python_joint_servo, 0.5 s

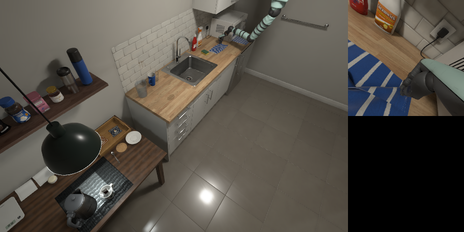R joints 19 19 78 -21 -64 4, 561 -119 194, -7 0 -100, 100 -4 -7, 0, tips 14 38 126, 20 47 124, 5 50 127, -11 47 122, -28 49 110. Torso joints 533. Base. Camera -401 2166 1397, 40 -50 -77, -78 -62 -1
arm.servo_j([0.332, 0.333, 1.366, -0.362, -1.121, 0.074])
arm.gripper.move(0.000)
arm.move_thumb(0.014, 0.038, 0.126)
arm.move_index(0.020, 0.047, 0.124)
arm.move_middle(0.005, 0.050, 0.127)
arm.move_ring(-0.011, 0.047, 0.122)
arm.move_little(-0.028, 0.049, 0.110)
torso.move(0.533)
base.move(0.000, 0.000, 0.000)

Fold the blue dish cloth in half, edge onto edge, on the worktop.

arm.servo_j([0.357, 0.297, 1.458, -0.438, -1.129, 0.133])
arm.move_thumb(0.015, 0.051, 0.122)
arm.move_index(0.020, 0.043, 0.123)
arm.move_middle(0.005, 0.045, 0.124)
arm.move_little(-0.029, 0.049, 0.110)
